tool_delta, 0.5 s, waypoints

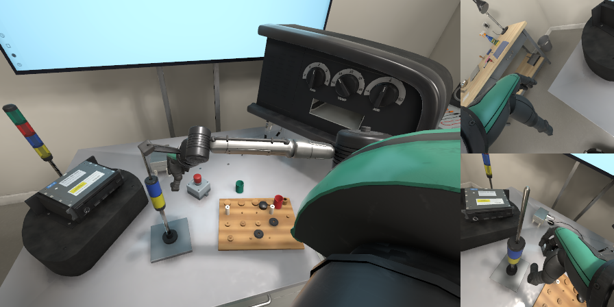R -172 439 426, -28 95 -12, -36 1 93, 27, tips 16 18 107, 16 75 108, 6 43 74, -10 40 66, -21 40 59. L -507 470 58, 1 100 -1, 97 -1 -23, 96, tips 15 12 123, 21 -106 124, 4 -106 125, -13 -107 122, -28 -104 102. Base. Head -42 38. Camera 1487, 0 62 79, 100 0 0

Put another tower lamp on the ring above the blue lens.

R321521596511500467492t501505499i500494500m500500500r500500500l500499501 L500500500 B500500500
